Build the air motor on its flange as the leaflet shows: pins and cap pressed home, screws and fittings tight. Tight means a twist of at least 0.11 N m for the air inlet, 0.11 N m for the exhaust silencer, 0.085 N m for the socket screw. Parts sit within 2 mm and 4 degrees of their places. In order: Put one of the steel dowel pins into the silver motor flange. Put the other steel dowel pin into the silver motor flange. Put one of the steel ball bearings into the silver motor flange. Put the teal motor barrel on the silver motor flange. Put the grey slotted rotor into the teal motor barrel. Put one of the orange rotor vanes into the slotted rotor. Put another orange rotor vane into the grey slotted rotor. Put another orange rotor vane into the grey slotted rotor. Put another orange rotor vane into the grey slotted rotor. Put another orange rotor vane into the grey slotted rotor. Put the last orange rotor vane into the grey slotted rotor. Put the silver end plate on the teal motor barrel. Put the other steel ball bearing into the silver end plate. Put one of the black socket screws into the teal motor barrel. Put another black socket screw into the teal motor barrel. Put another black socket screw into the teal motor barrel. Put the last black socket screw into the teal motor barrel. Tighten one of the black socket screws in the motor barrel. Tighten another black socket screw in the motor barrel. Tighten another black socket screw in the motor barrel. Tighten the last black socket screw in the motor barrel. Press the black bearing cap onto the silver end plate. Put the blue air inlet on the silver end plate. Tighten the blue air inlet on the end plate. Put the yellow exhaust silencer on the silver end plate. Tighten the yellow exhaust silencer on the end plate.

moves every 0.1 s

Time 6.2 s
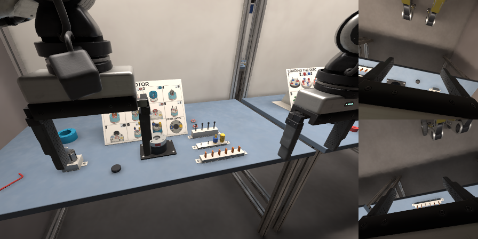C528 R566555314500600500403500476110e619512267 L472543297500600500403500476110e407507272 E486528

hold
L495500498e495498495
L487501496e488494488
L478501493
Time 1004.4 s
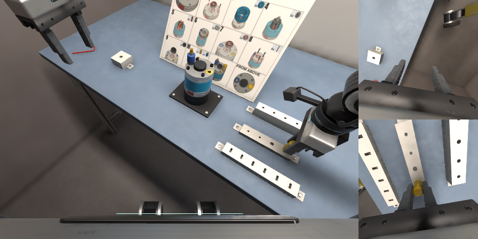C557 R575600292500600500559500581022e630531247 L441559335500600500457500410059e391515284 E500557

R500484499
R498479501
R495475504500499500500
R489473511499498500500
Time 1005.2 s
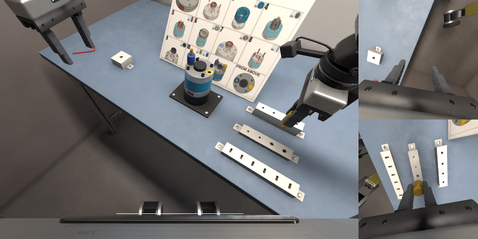C557 R564578302500600500554500584022e626529261 L441560335500600500457500410059e391515284 E500557

R478473521500497500500
R478475521500498500500
R478477522500498500500
R475479523500497500500
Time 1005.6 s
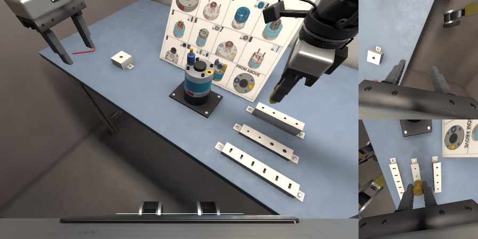C557 R555567311500600499551501586022e618527277 L441560335500600500457500410059e391515284 E500557

R472482524500497500500
R470488525501497500500e473491530
R470494526501498500500
R470498527500498500500
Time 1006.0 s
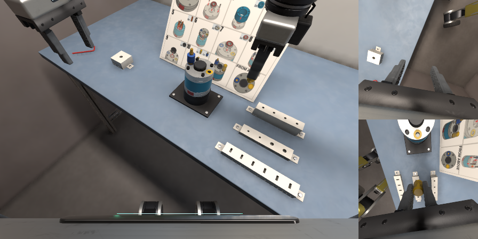C557 R541562322500600499548500588022e606523290 L441559335500600500457500410059e391515284 E500557

R470500527500497500500
R471501527501497501500
R472501526501498501500
R473501523501498500500
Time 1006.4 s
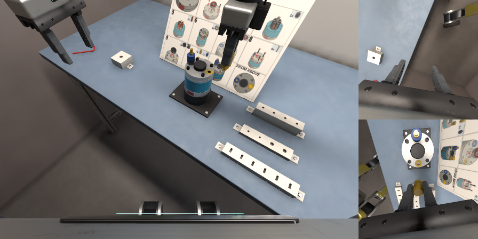C557 R529562334500600499545501589022e592523300 L441559335500600500456500410059e391515284 E500557

R476502520
R484507513
R493512507
R498511503500499501500
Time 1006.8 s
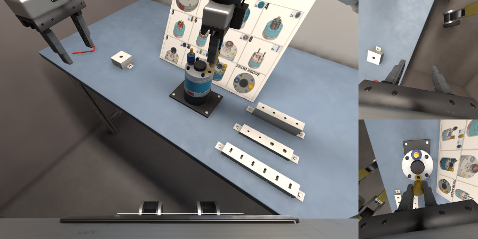C557 R523566339500600500544500590022e584523304 L441559335500600500456500410059e391515284 E500557

R499508501
hold
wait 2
R500500501
R499501501
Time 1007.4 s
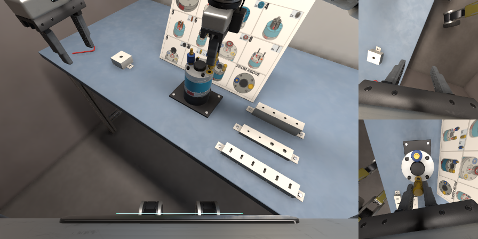C557 R523567339500600500543500590022e584525304 L441559335500600500456500410059e391515284 E500557

R499502500
R500503500
R500504500
R500504499
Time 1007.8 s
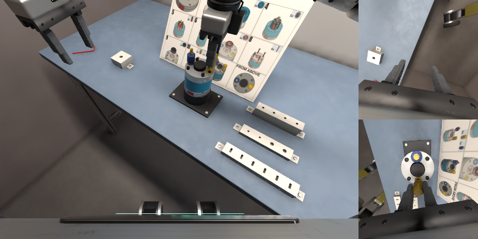C557 R522569339500600500543500590022e584525304 L441559335500600500457500410059e391515284 E500557

R500503499
R500502500
hold
hold
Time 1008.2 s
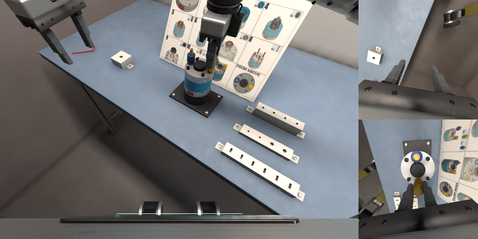C557 R522570339500600500543500590022e584526304 L441559335500600500457500410059e391515284 E500557

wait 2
R499501500
hold
R500501500
R500501500
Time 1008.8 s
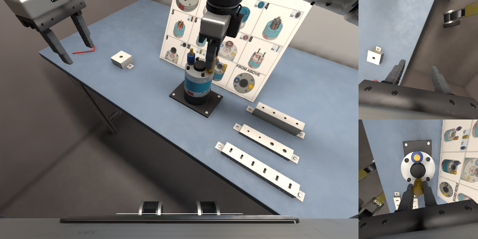C557 R522570339500600500543500590022e584526304 L441559335500600500457500410059e391515284 E500557

hold
R500501500
R500501500
R500502500
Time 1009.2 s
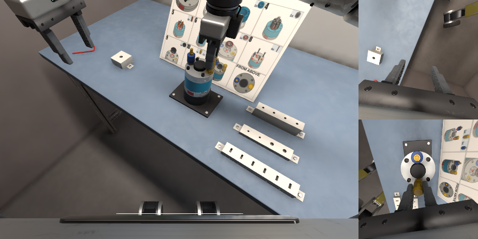C557 R522570339500600500543500590022e584526304 L441559335500600500456500410059e391515284 E500557

hold
R500501500
R500501500
R500501500
R500502500
hold
R500500500
hold
hold
hold
hold
hold
R500500500500500500505
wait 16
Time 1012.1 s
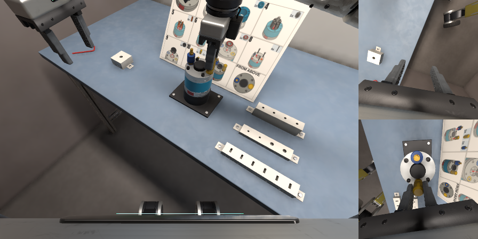C557 R522571339500600500543501590022e584526304 L441559335500600500456500410059e391515284 E500557

R500500500500503500500
R500500500500509500500
R500500500500513500500
R500500499500515500500
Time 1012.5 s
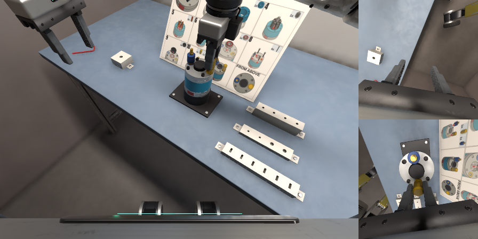C557 R522571339500600500553500585022e584526304 L441559335500600500456500410059e391515284 E500557

R500500499500515500500
R500500499500515500500
R500500500500515500500
R500500500500515500500
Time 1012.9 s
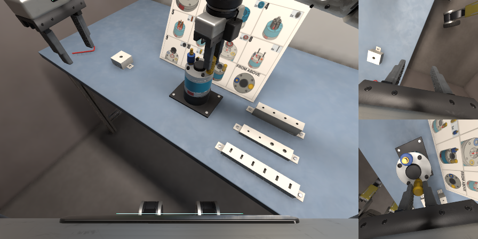C557 R522571339500600500571500570022e584526304 L441559335500600500456500410059e391515284 E500557

R500500500500515500500
R500500500500515500500
R500500500500515500500
R500500500500515500500
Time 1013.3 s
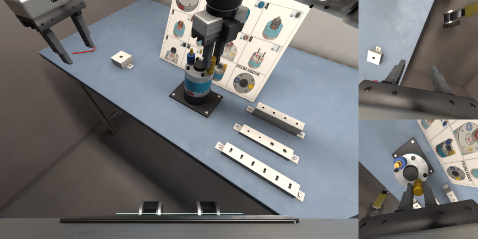C557 R522571339500600500585500552022e584526304 L441559335500600500456500410059e391515284 E500557

R500500500500515500500
R500500500500515500500
R500500500500515500500
R500500500500515500500
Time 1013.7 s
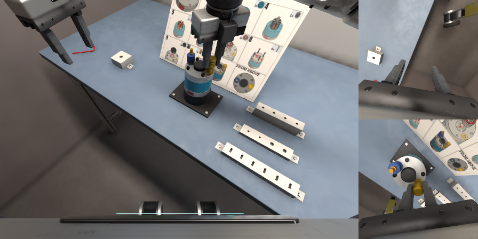C557 R522571339500600500595500531022e584527304 L441559335500600500457500410059e391515284 E500557

R500500500500515500500
R500500500500515500500
R500500499500513500500
R500500499500507500500
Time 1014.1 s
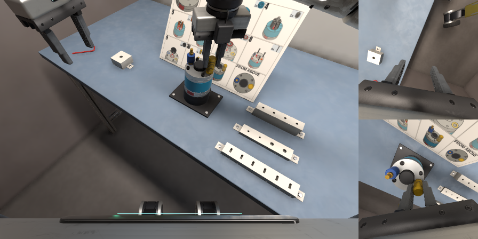C557 R522571339500600500600500509022e584527304 L441559335500600500457500410059e391515284 E500557

hold
hold
R500500500500505500500
R500500500500519500500
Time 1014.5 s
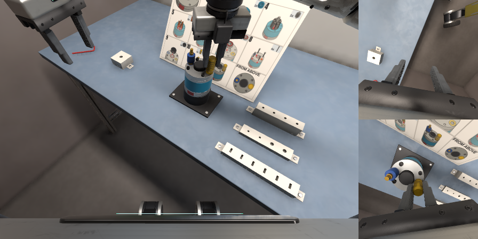C557 R522571339500600500600500504022e584527304 L441559335500600500457500410059e391515284 E500557

R500500499500530500500
R500500499500533500500
R500500499500534500500
R500500499500534500500
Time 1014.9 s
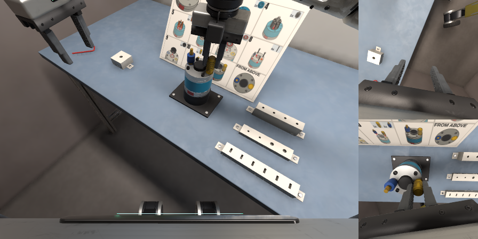C557 R522571339500600500590501457022e585527304 L441559335500600500456500410059e391515284 E500557

R500500499500534500500
R500500499500535500500
R500500499499535500500
R500500499499534500500
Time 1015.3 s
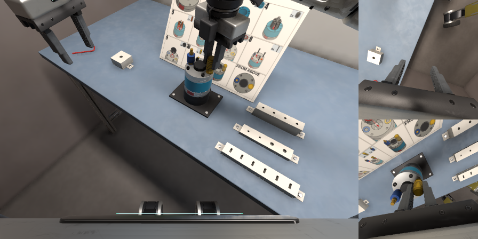C557 R523571339500600500557500418022e585527304 L441559335500600500457500410059e391515284 E500557

R500500499500534500500
R500500499500534500500
R500500499500529500500
R500500499500516500500
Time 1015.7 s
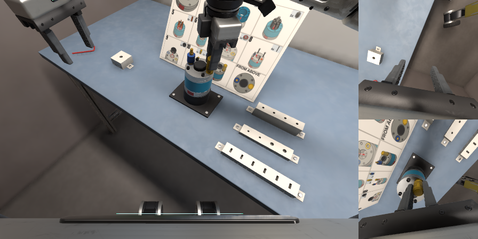C557 R523571339500600500512500401022e585527304 L441559335500600500456500410059e391515284 E500557

hold
hold
R500500500500500500514
R500500500500500500513
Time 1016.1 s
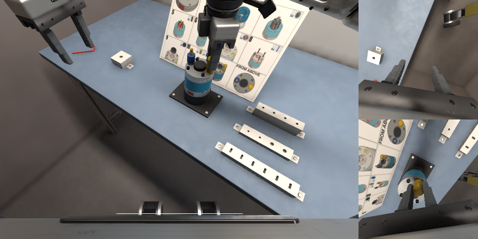C557 R523571339500600500507500400027e585527304 L441559335500600500456500410059e391515284 E500557

hold
hold
hold
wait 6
R500500500500495500500
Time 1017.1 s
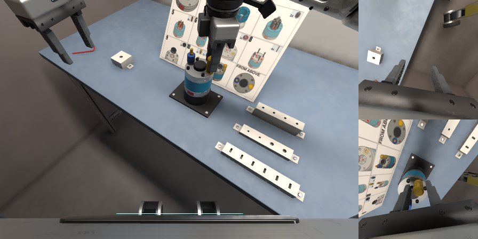C557 R523571339500600500508500400035e585527304 L441559335500600500456500410059e391515284 E500557

R500500500500483500500
R500500500500474500500
R500500500500470500500
R499500500500469500500
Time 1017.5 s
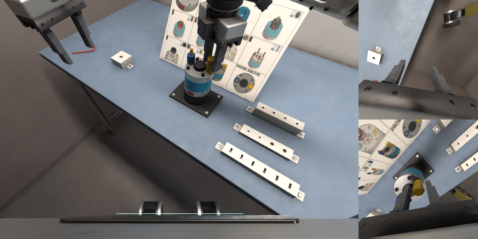C557 R523571339500600500546500411035e585527304 L441559335500600500457500410059e391515284 E500557

R499500500500470500500
R500500500500470500500
R500500500500469500500
R500500500500469500500
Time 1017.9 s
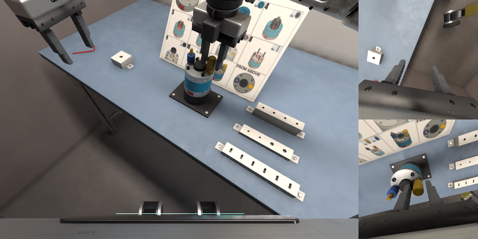C557 R522571339500600500581500441035e584527304 L441559335500600500456500410059e391515284 E500557

R500500500500470500500
R500500500500470500500
R500500500500470500500
R500500500500470500500
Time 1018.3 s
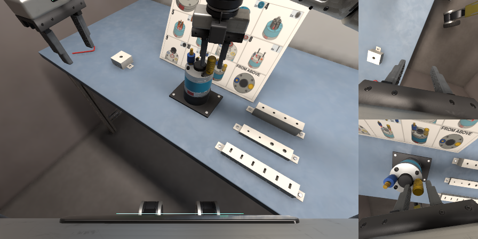C557 R522571339500600500599500483035e584527304 L441559335500600500456500410059e391515284 E500557

R500500500500469500500
R500500500500469500500
R500500500500470500500
R500500500500470500500
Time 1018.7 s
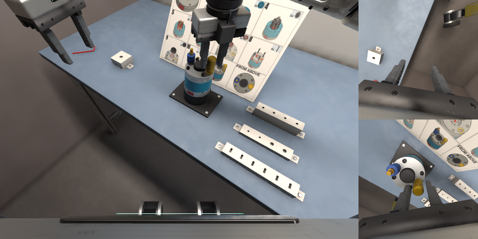C557 R522571339500600500596500529035e584527304 L441559335500600500457500410059e391515284 E500557

R500500500500470500500
R500500499500469500500
R500500499500469500500
R500500500500470500500
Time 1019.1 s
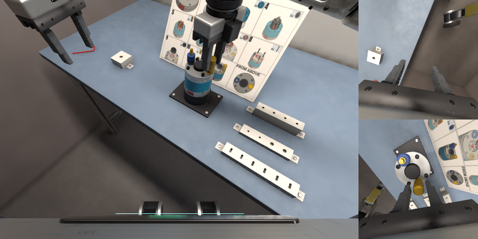C557 R522571339500600500572500569035e584527304 L441559335500600500457500410059e391515284 E500557

R500500501500470500500
R500500500500470500500
R500500500500470500500
R500500500500469500500
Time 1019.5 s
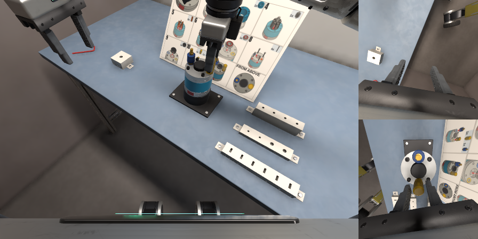C557 R522571339500600500534500594035e584527304 L441559335500600500457500410059e391515284 E500557

R500500500500469500500
R500500500500470500500
R500500501500475500500
R500500501500486500500
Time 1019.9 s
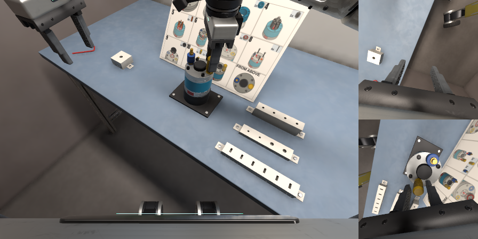C557 R522571339500600500494500600035e584527304 L441559335500600500456500410059e391515284 E500557

hold
hold
hold
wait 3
R500500500500500500495
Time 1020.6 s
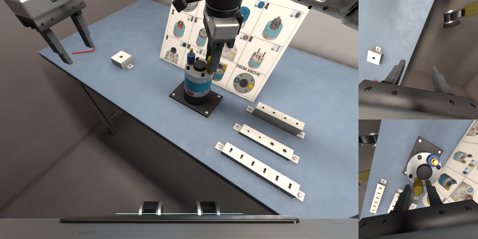C557 R522571339500600500493500600033e584527304 L441559335500600500457500410059e391515284 E500557

hold
R500500500500500500495
hold
R500500500500500500495
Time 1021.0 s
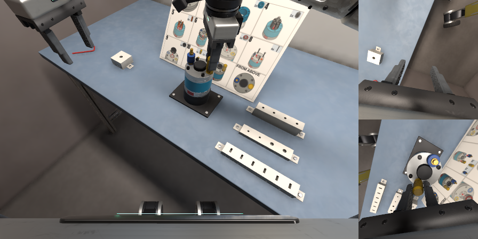C557 R522571339500600500493500600022e584527304 L441559335500600500457500410059e391515284 E500557

hold
R500500500500500500495
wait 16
R500500500500506500500
R500500500500522500500
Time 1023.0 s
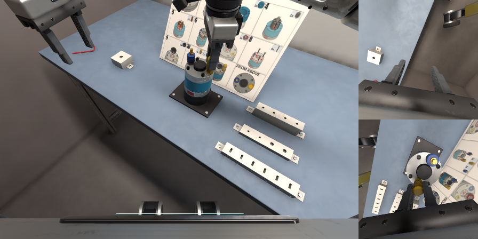C557 R522571339500600500501500600022e584527304 L441559335500600500457500410059e391515284 E500557

R500500500500534500500
R500500500500539500500
R500500500500539500500
R500500500500539500500
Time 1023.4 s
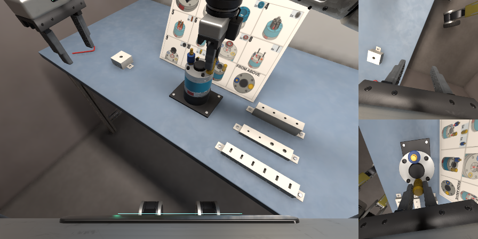C557 R522571339500600500556500583022e584527304 L441559335500600500456500410059e391515284 E500557

R500500500500539500500
R500500500500539500500
R500500500500540500500
R500500500500540500500
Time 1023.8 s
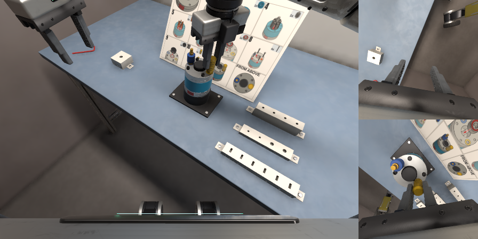C557 R522571339500600500593500537022e584528304 L441559335500600500457500410059e391515284 E500557

R500500500500539500500
R500500500500539500500
R500500500500539500500
R500500500500539500500
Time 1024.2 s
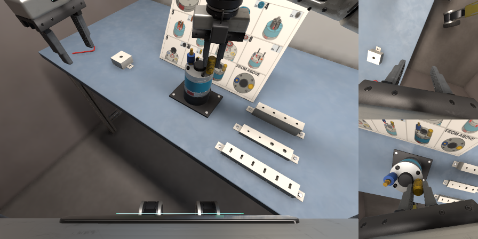C557 R522571339500600500598500479022e584528304 L441559335500600500457500410059e391515284 E500557

R500500500500540500500
R500500500500540500500
R500500500500539500500
R500500500500539500500
